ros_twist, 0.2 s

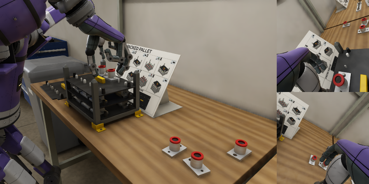R 401 -371 305, -1 0 -100, 96 30 -1, 50, tips 15 14 124, 24 80 126, 7 79 125, -10 40 66. L 421 94 245, 2 1 -100, -95 31 -2, 49, tips 14 -15 124, 24 -80 125, 6 -79 125, -10 -42 60. Base. Camera 392 -909 451, 15 92 -36, 99 -16 0

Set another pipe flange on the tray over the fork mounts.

right_twist: {linear: {x: 0.000, y: 0.000, z: 0.000}, angular: {x: 0.00, y: 0.00, z: 0.00}}
right_gripper: {position: 0.050}
right_thumb: {thumb_x: 0.000, thumb_y: 0.000, thumb_z: 0.000}
right_index: {index_x: 0.000, index_y: 0.000, index_z: 0.000}
right_middle: {middle_x: 0.000, middle_y: 0.000, middle_z: 0.000}
right_ring: {ring_x: 0.000, ring_y: 0.000, ring_z: 0.000}
left_twist: {linear: {x: -0.010, y: 0.212, z: 0.041}, angular: {x: 0.00, y: 0.00, z: 0.02}}
left_gripper: {position: 0.054}
left_thumb: {thumb_x: 0.000, thumb_y: 0.000, thumb_z: 0.000}
left_index: {index_x: 0.000, index_y: 0.000, index_z: 0.000}
left_middle: {middle_x: 0.000, middle_y: 0.000, middle_z: 0.000}
left_ring: {ring_x: 0.000, ring_y: 0.006, ring_z: 0.021}
cmd_vel: {linear: {x: 0.000, y: 0.000}, angular: {z: 0.00}}
